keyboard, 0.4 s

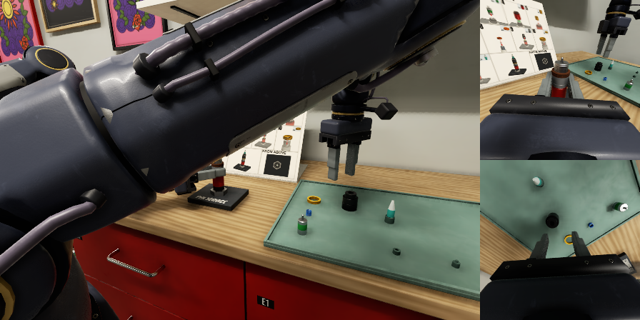R 227 191 524, 0 100 1, -87 0 -49, 46. L -62 206 606, 92 1 39, 39 0 -92, 29. Base. Camera 288, -1 29 96, 100 3 0

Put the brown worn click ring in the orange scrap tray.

R> a69 r33 w21 q10 L> x28
